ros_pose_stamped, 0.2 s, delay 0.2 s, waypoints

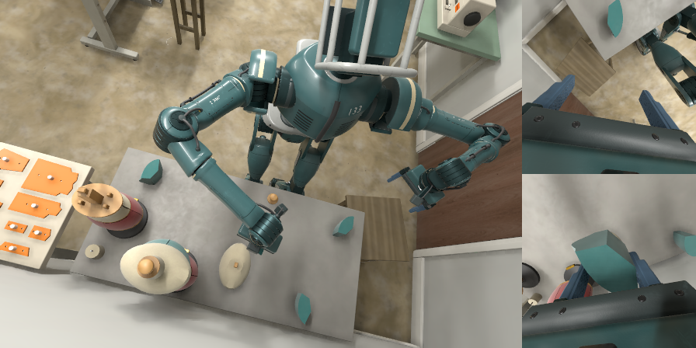R 480 -153 1004, 0 1 -100, 35 94 1, 64. L 281 310 1043, 0 0 -100, -80 -59 0, 106. Base. Camera 588 -250 1835, -36 10 -93, -10 98 15
right_pose: {position: {x: 0.4798, y: -0.1532, z: 1.0036}, orientation: {x: -0.178, y: -0.984, z: -0.004, w: 0.002}}
right_gripper: {position: 0.0640}
left_pose: {position: {x: 0.2806, y: 0.3103, z: 1.0430}, orientation: {x: 0.893, y: -0.451, z: 0.000, w: 0.001}}
left_gripper: {position: 0.1060}
base: {forward: 0.0000, left: 0.0000, turn_left: 0.000}

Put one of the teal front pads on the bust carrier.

right_pose: {position: {x: 0.4794, y: -0.1537, z: 1.0038}, orientation: {x: -0.178, y: -0.984, z: -0.005, w: 0.002}}
right_gripper: {position: 0.0520}
left_pose: {position: {x: 0.2803, y: 0.3094, z: 1.0435}, orientation: {x: 0.892, y: -0.451, z: -0.002, w: 0.000}}
base: {forward: 0.0004, left: -0.0616, turn_left: -0.157}
